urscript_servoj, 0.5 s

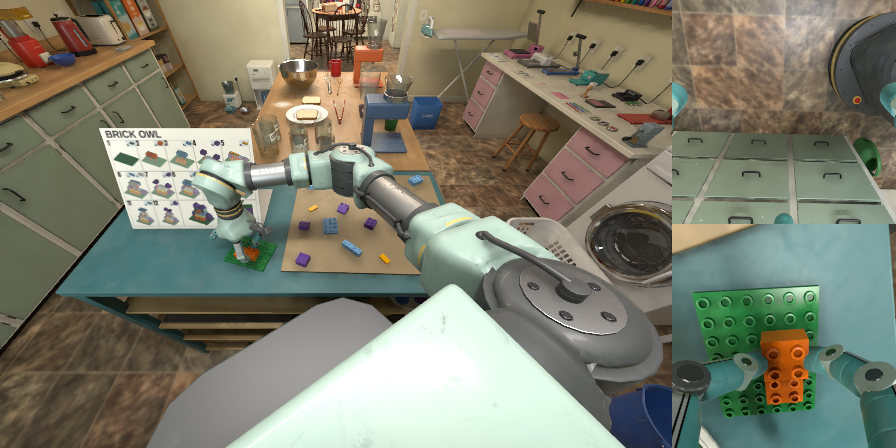R joints 77 14 -86 82 -132 104 116, 519 -10 900, -4 6 -100, -16 99 7, 85, tips 0 -19 146, 19 11 148, -95 55 130. L joints 104 80 -85 118 -128 133 -100, 359 429 1095, 0 0 -100, 0 -100 0, 142, tips 0 82 147, 71 -41 147, -71 -41 147. Torso joints 406. Base. Head -32 50. Camera 91 -38 1436, 54 -34 -77, -53 -85 0
servoj([1.3439, 0.2375, -1.5072, 1.4285, -2.3003, 1.8144, 2.0255]) # right
rq_move(103) # right
set_thumb([0.000, -0.019, 0.146]) # right
set_index([0.019, 0.011, 0.148]) # right
set_middle([-0.095, 0.055, 0.130]) # right
servoj([1.8183, 1.4016, -1.4905, 2.0532, -2.2357, 2.3217, -1.7472]) # left
rq_move(0) # left
set_thumb([0.000, 0.082, 0.147]) # left
set_index([0.071, -0.041, 0.147]) # left
set_middle([-0.071, -0.041, 0.147]) # left
set_torso([0.406])
set_base([0.000, 0.000, 0.0000])
set_head([-0.5569, 0.8735])

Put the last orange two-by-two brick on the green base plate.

servoj([1.3430, 0.2365, -1.5105, 1.4219, -2.2996, 1.8149, 2.0207]) # right
rq_move(130) # right
set_thumb([0.000, -0.012, 0.144]) # right
set_index([0.008, -0.002, 0.141]) # right
set_middle([-0.095, 0.055, 0.129]) # right
set_base([0.000, 0.000, 0.0004])
set_head([-0.5557, 0.8731])
